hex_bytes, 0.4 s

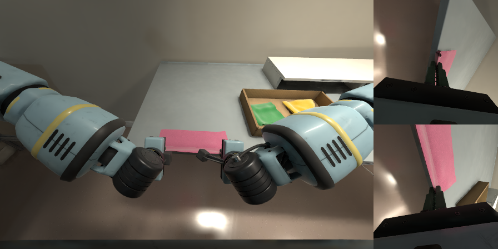R 126 410 228, 4 75 66, 4 -66 75, 4. L -85 409 238, 4 75 66, 5 -66 75, 4. Base. Head 0 49. Camera 436, 0 75 66, 100 0 0

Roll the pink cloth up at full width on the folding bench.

8028AB802B767F67FEFD88058A8809B847FA803FCB800800800800800
